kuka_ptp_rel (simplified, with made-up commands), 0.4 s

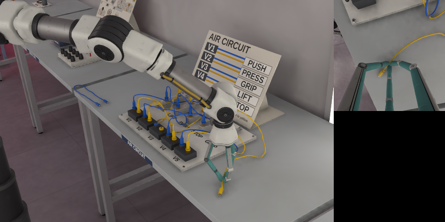R joints 32 92 -96 48 -35 49 -169, 190 -839 18, 0 0 -100, 23 -97 0, 0, tips 0 -6 200, 4 3 200, -4 3 200. Torso joints 519. Base. Camera -893 -1239 902, 77 42 -48, 44 -89 -7

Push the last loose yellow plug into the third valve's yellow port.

PTP_REL {A1 -0.32, A2 -1.24, A3 -0.29, A4 -1.47, A5 0.97, A6 0.20, A7 -0.71}
GRIP(11.7)
